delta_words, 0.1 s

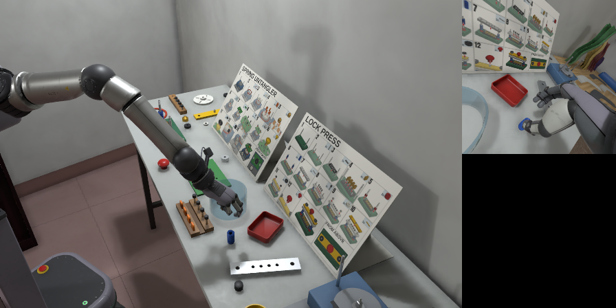R -17 772 853, 14 96 22, 83 1 -56, 36, tips 12 15 105, 20 64 106, 5 63 105, -8 34 55. Base. Camera 887, -1 57 82, 100 2 0

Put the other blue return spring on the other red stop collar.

R right 1 down 43 near 19 cw 2t500500500i500500500m500500500r500500500 B500500500
